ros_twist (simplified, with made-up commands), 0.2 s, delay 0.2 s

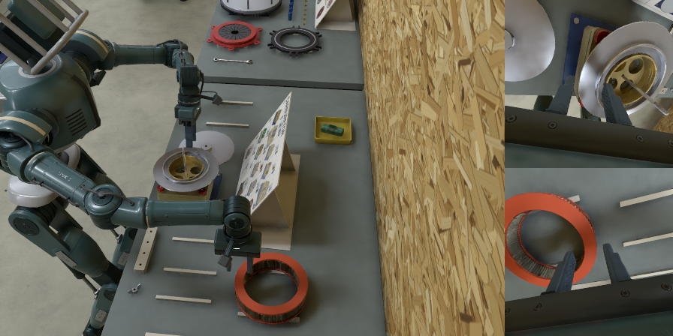R 625 -352 936, 0 0 -100, -100 -2 0, 42. L 411 78 978, 0 -29 -96, 2 -96 29, 41. Base. Camera 769 -1126 2019, -10 72 -68, 99 12 -1

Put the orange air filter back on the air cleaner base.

right_twist: {linear: {x: 0.000, y: 0.000, z: 0.000}, angular: {x: 0.00, y: 0.00, z: 0.00}}
right_gripper: {position: 0.042}
left_twist: {linear: {x: 0.009, y: 0.157, z: -0.016}, angular: {x: 0.31, y: -0.01, z: 0.00}}
left_gripper: {position: 0.050}
cmd_vel: {linear: {x: 0.000, y: 0.000}, angular: {z: 0.00}}
